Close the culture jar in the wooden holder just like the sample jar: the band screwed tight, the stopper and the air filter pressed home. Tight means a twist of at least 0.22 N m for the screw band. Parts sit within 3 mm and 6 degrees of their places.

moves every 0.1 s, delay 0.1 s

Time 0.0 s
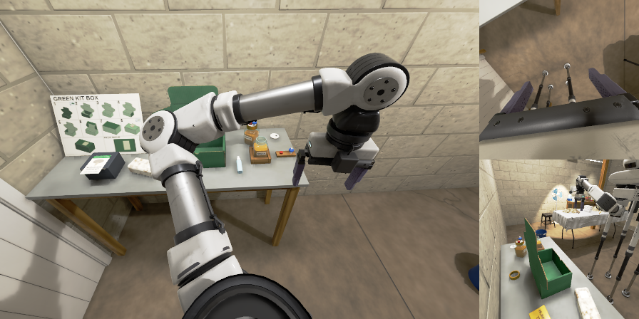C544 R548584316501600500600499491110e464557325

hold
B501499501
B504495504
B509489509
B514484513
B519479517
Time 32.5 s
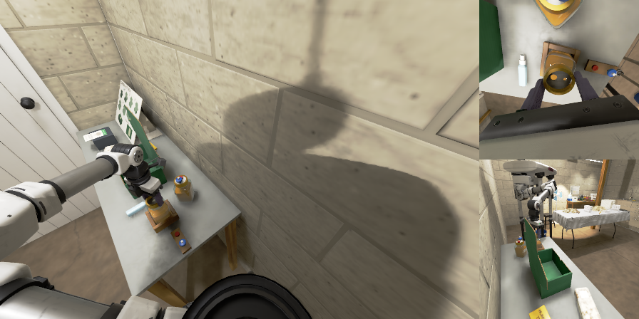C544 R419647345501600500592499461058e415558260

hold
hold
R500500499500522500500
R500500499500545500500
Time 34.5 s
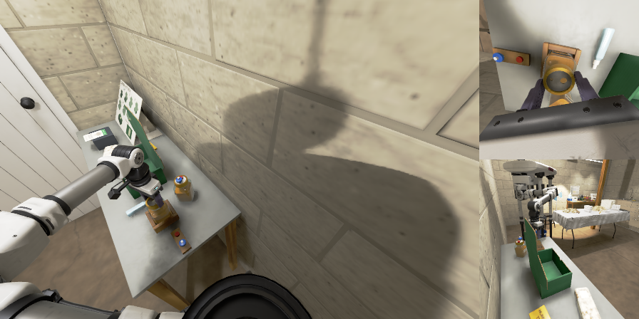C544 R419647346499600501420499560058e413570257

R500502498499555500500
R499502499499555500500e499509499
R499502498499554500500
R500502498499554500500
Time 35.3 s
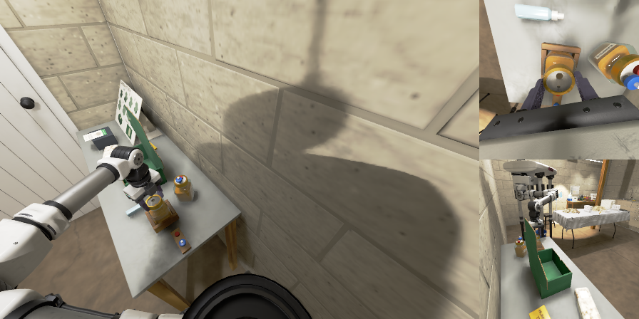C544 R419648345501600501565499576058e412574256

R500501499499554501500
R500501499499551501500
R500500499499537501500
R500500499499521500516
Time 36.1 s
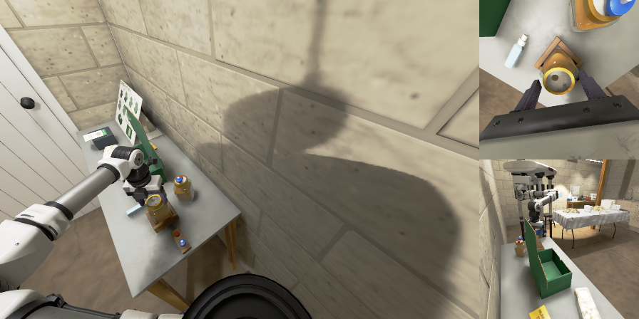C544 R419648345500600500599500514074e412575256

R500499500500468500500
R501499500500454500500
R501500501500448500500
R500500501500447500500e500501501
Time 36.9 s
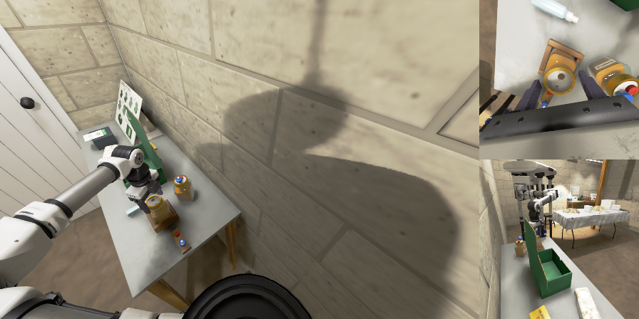C544 R419648345500600500501500600074e412573257

R500500500500447500500
R500500500500447500500
R500500500500447500500
R500500500500447500500
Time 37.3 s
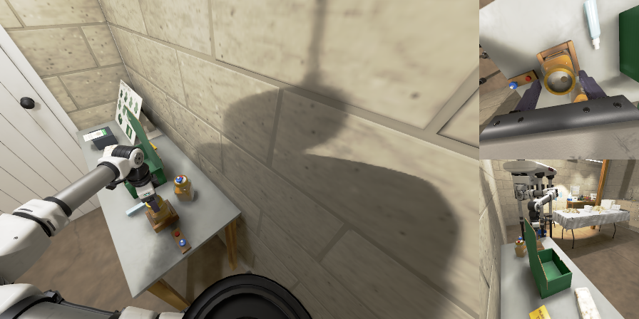C544 R419648345500600500429500571074e412571257

R500500500501447500500
R500500500500447500500
R501500500500447500500e500499500
R501500500500448501500
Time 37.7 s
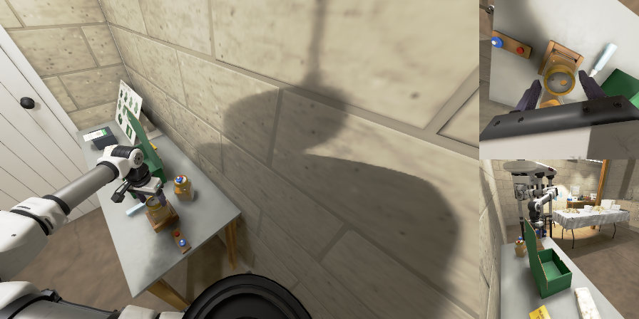C544 R419648345500600500400500498074e413569257

R500501500500448500500
R500501500500450500479
R500500500500467500500
R500499500500486500500
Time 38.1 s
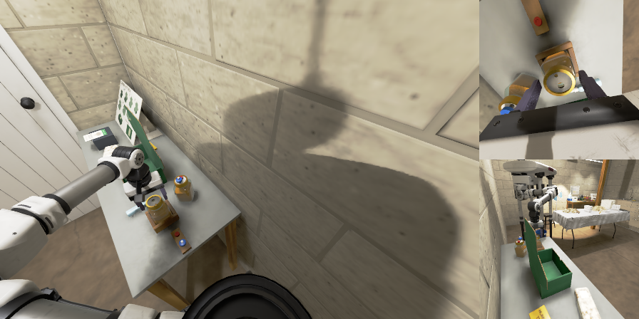C544 R419648345500600499422499437074e413568258

R499500500500496500500
hold
hold
R500500500
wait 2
R500500500500503500500
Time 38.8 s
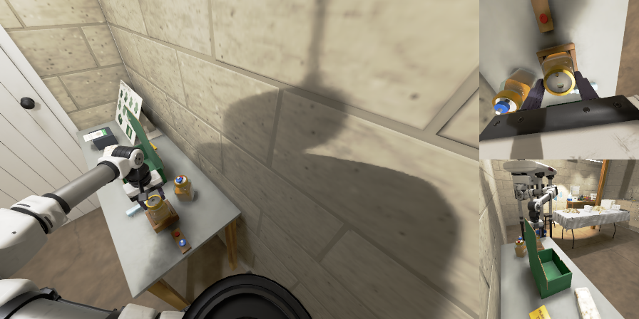C544 R419648345500600499425500434058e413568258

R500500500500509500500
R500500500500526500500
R500500500500544500500
R500500500500552500500
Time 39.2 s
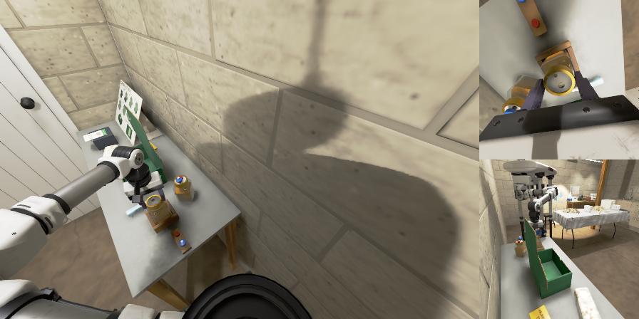C544 R419648345500600499406499467058e413569257

R500499500500553500500
R500499500500553500500
R500500500500554500500
R500500500500554500500
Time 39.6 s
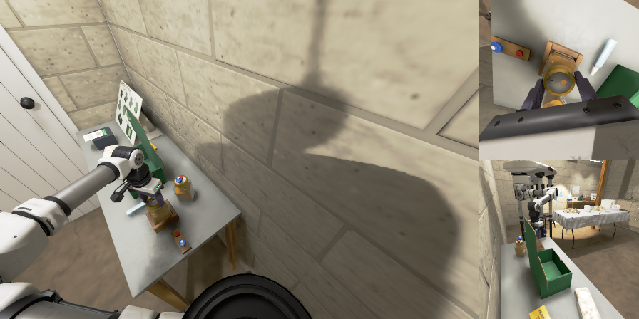C544 R419648345499600500411499545058e413571257

R501500500500554500500
R501500500500553500500
R501500500499553499500
R500500499499554499500
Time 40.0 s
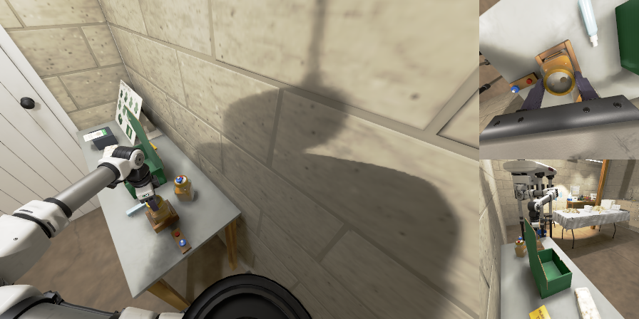C544 R419648345499600501470499595058e412572257

R501500499500554499500
R501500499500554500500
R501500499499553500500e500506501
R501501499499553500500
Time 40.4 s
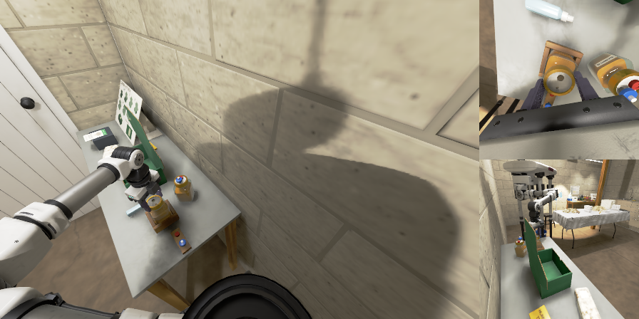C544 R419648345500600501548499587058e412573256

R501501499499554500500
R501501499499554500500
R501501499499551500500
R500501499499537499500
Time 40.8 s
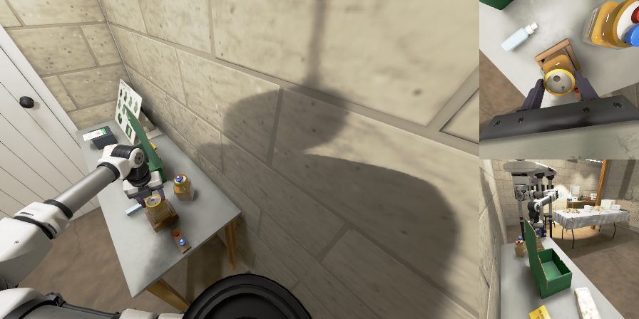C544 R419647345500600501596500527058e412574256

R500501499499521499516
hold
R500500498500499500500
R500500498500491500500
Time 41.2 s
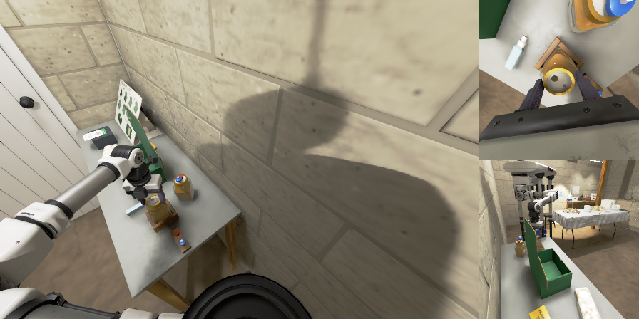C544 R419647345500600500600500510074e412574256

R500500499500482500500
R500501500500467500500
R500500500500454500500
R500500500500449500500
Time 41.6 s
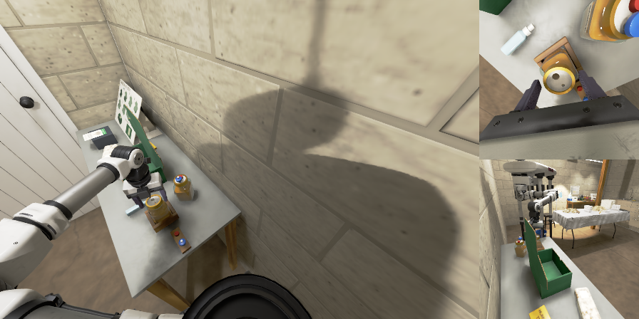C544 R419647345500600500585500553074e412574256

R500500500500448500500
R500500501500447500500e500499502
R500500501500447500500
R500500500500447500500
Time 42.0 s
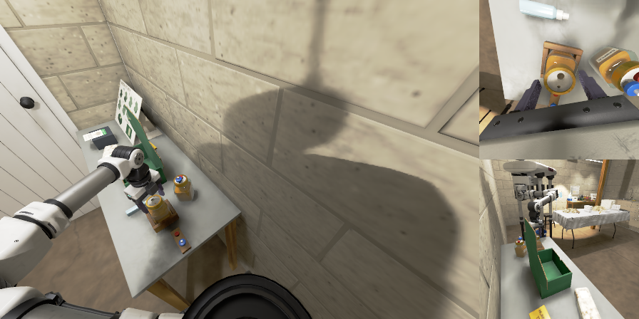C544 R419648345500600500522500598074e412573257

R500500499500447500500
R501499500500447500500
R501500500500447500500
R500500500500447500500
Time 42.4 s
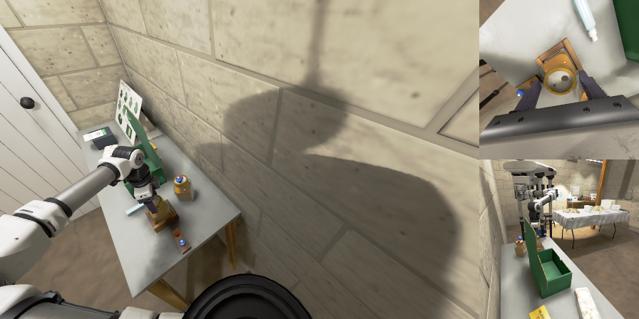C544 R419648345500600500445500584074e412571257

R499500500500447500500e500499500
R500500500500447500500
R500501500500447500500
R500501500500447501500
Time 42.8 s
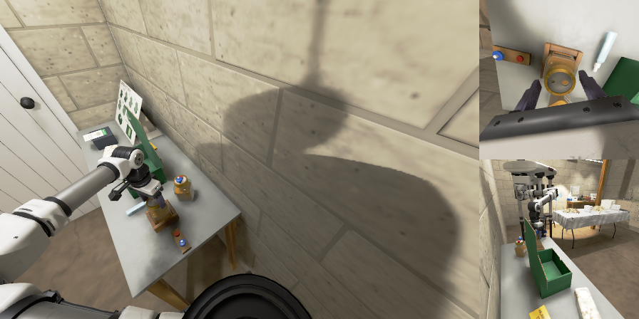C544 R419648345500600500402500519074e413571257

R500500500500447501500
R500499500501447500500
R500500500501450500476
R499500500500467500500e500500500
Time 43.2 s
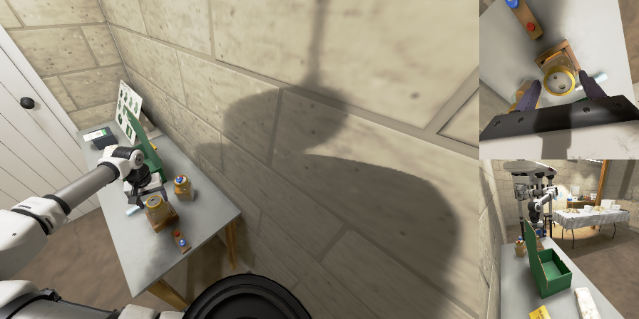C544 R419648345500600500417500444074e413568257

R500500500499487500500
R500500500500499500500
R500500500500507500500
R499500500500524500500
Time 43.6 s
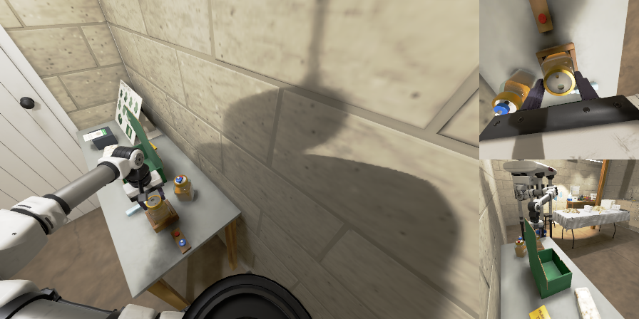C544 R419648345500600499421499438058e413568258

R499500500500541500500
R499500500500549500492
R500500500500550500500
R500500500500549500500
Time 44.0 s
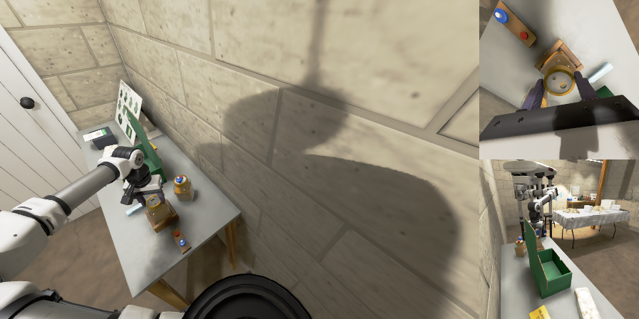C544 R419648345499600500400499501058e413570257

R500500500500549500500
R500500499500549499500
R501500499500549499500
R501500499500550500500
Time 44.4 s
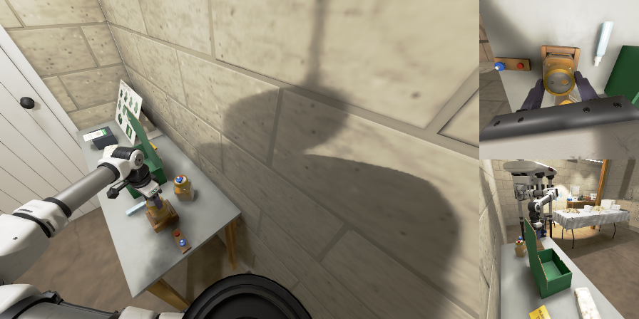C544 R419648345499600501426499568058e412571256

R501500499499550500500
R501500500499549499500
R501500500499549499500
R501500499499550500500
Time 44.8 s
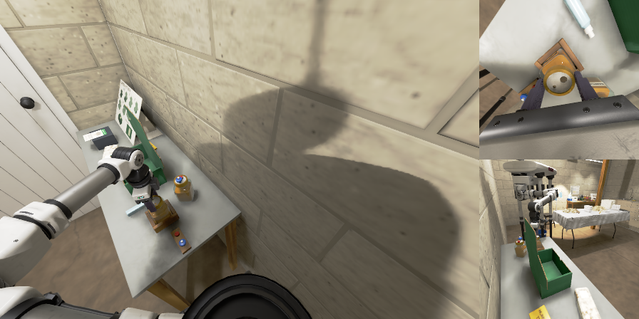C544 R419649345500600501492499600058e412573256

R502500499499550500500
R501500499499549500500
R501500499499549500500
R501500499499550500500
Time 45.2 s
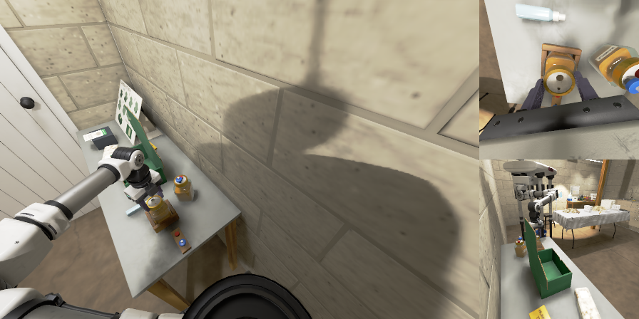C544 R419649345500600501562499579058e412574256

R500500499499546500500
R500500498498529500500
hold
hold
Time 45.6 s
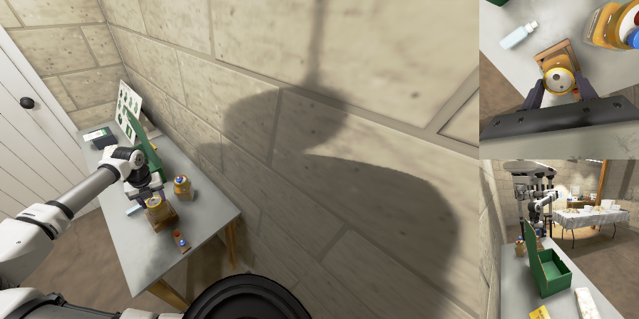C544 R419649345501600500589499546058e412574257

hold
R499500499500501500517
hold
hold
hold
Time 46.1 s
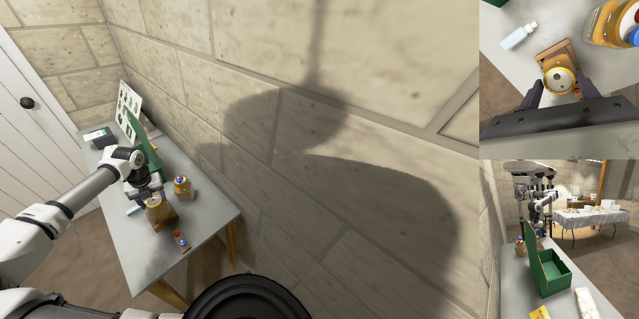C544 R419649345501600500589499545075e412574256

hold
hold
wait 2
R500490500e500498499
R501480498500501500461e500494496
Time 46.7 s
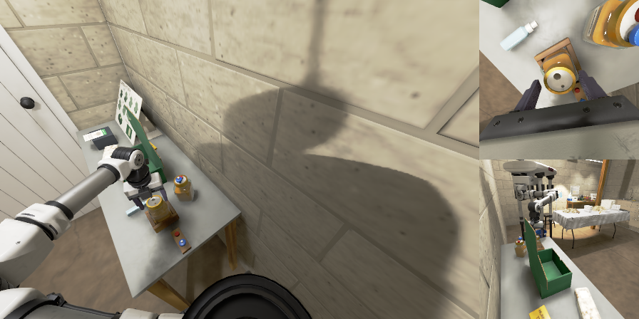C544 R419647345501600500589499545075e412574256

R510478489
R520484480
R528500474
R531518470
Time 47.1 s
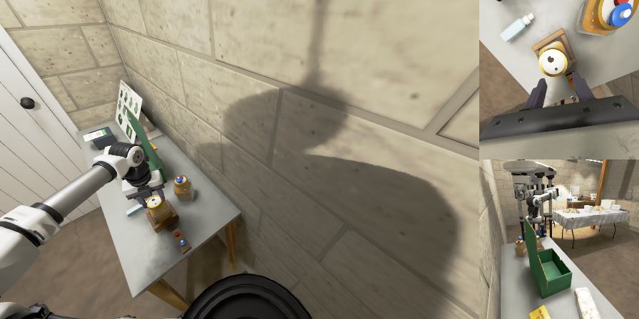C544 R426642338500600500590500544036e412571249

R529531471
R524537476
R518538483
R513536489
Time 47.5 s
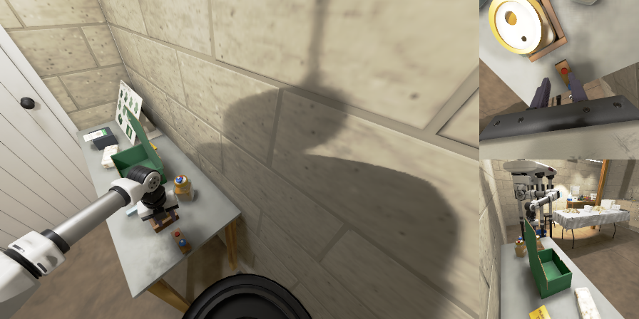C544 R437657327500600500590499544036e411577243

R509530493
R506523496500500500500
R503512499
hold
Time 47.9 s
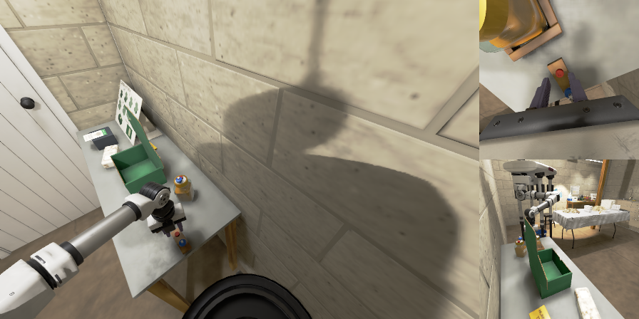C544 R440667325500600500590499544036e411582243

hold
hold
R500504500
R500509501
R499511501
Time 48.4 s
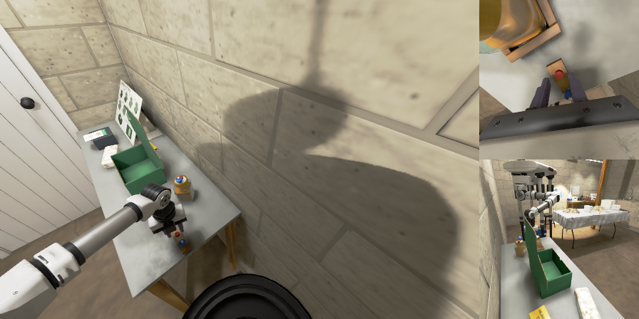C544 R440669325501600500590499544036e411583244

R499510500500500500474
R499506500
R500503500
hold
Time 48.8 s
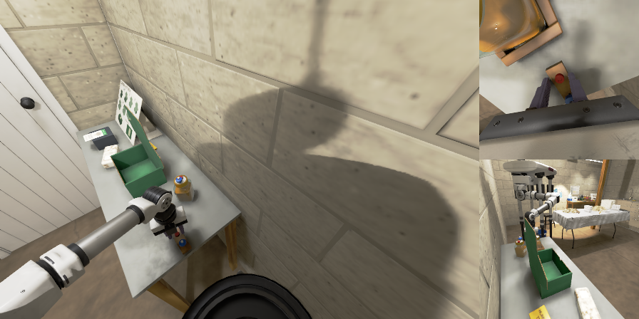C544 R440672325501600500590499544023e411584244

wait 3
R500500500500500500493
hold
hold
R500489500
R500477501e500491497
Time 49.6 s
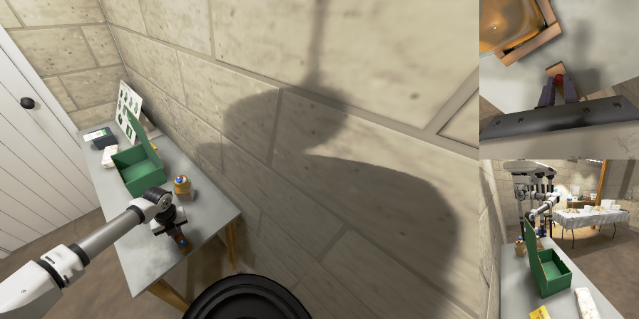C544 R440671325501600500590499544017e411583244

R496466503500499500500
R491459507500498500500
R485454512500498500500
R480454518500498500500
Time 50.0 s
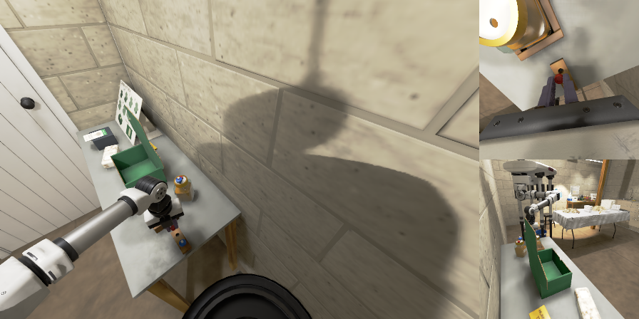C544 R437655328500600501589499546017e412575243

R475458525500497500500
R472464529499497500500
R470475530500498500500
R471486528500498501500
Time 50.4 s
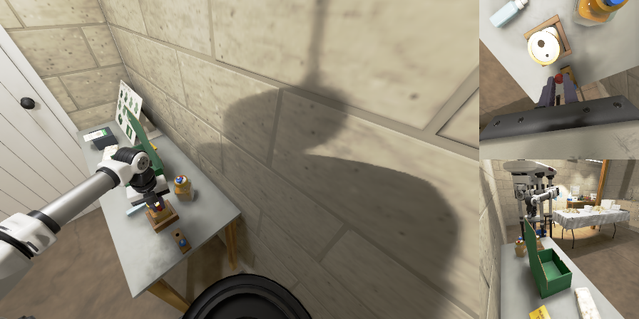C544 R426638339501600500587499549017e412568251

R478500522
R486509515
R494509507501500500500
hold
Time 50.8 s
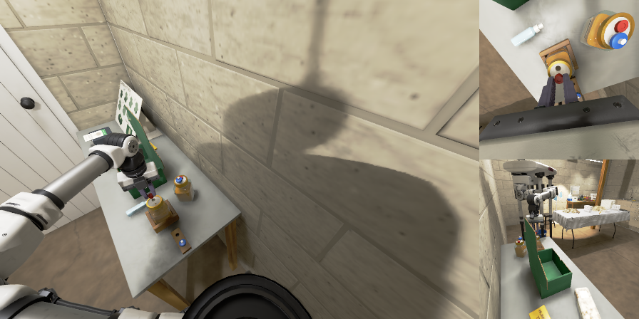C544 R418638347500600500586500550017e413570257

hold
R500500500
hold
hold
R500505500
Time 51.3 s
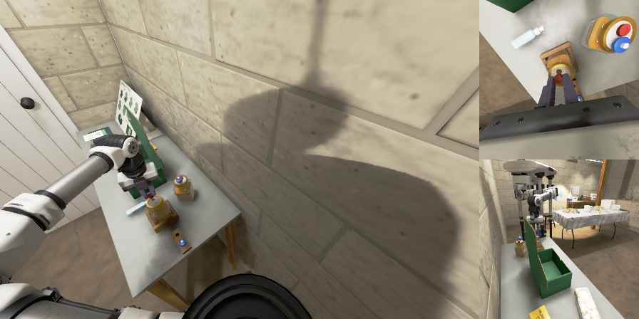C544 R418639347500600500586499550017e413570257

R499510500
R500511500
R501509500
R501506500
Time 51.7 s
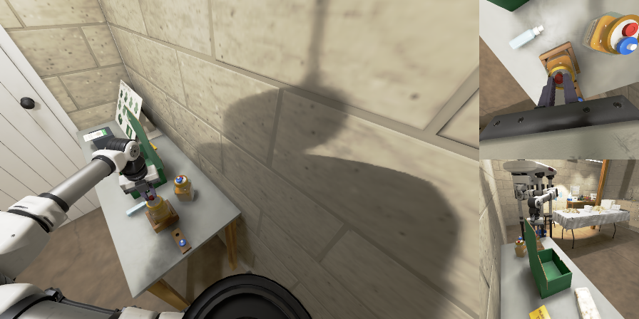C544 R418643347500600500586499550017e412572258

hold
hold
R500504500
R500507500
R500506500
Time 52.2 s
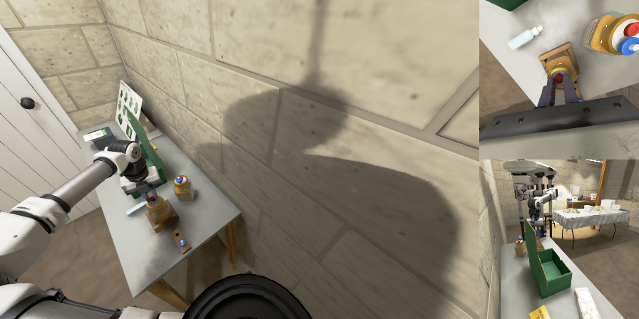C544 R417644347500600501586500550017e412573258

hold
hold
R500502500
hold
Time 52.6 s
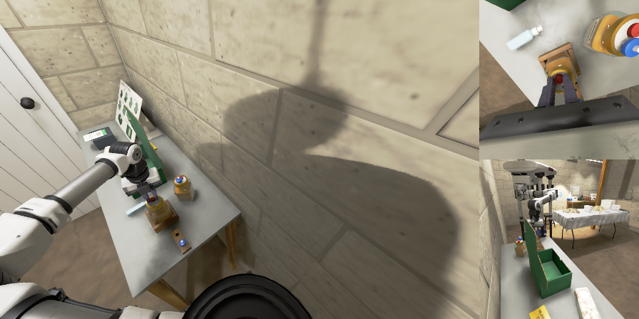C544 R417645347500600500586500550017e412573258

R500503499
hold
hold
R500499499
R500497499
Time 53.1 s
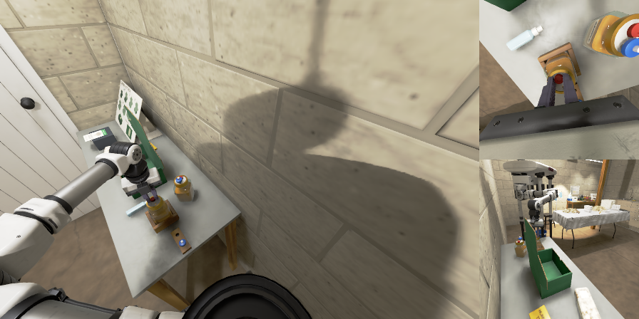C544 R417645347500600501586500550017e412573258

R500496500
hold
hold
R501497500
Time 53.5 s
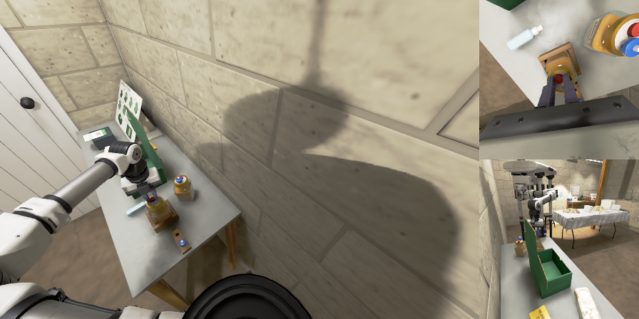C544 R417645347500600500586500550016e412573258

R501498500500500500517
R500499500
R500500500
hold
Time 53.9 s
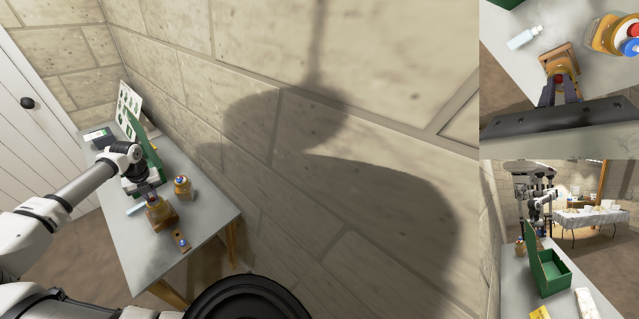C544 R418645347500600500586500550016e412573258

hold
R500500500
hold
hold
hold
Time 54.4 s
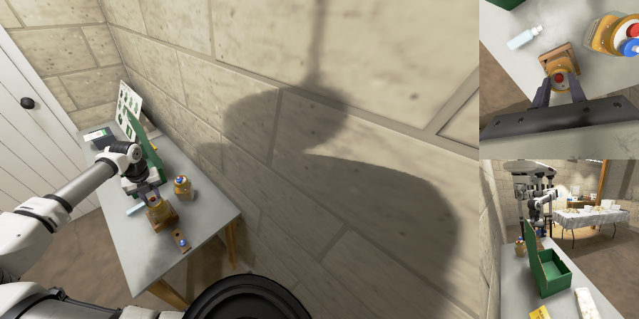C544 R418645347500600500586500550033e412573258

R508491492500500500510
R518484482
R529494471
R538511463e498504470
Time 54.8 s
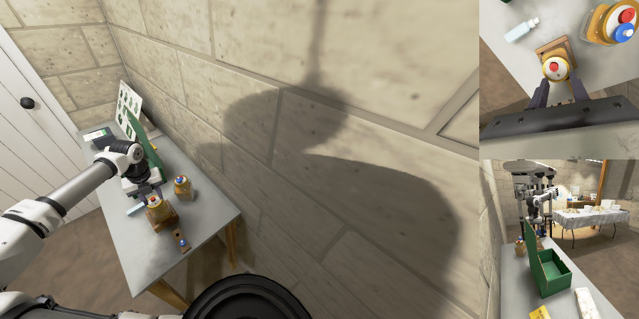C544 R425641340500600500586500550043e412570252

R540522460e499508471
R538527459e500510474
R535530463
R531529469
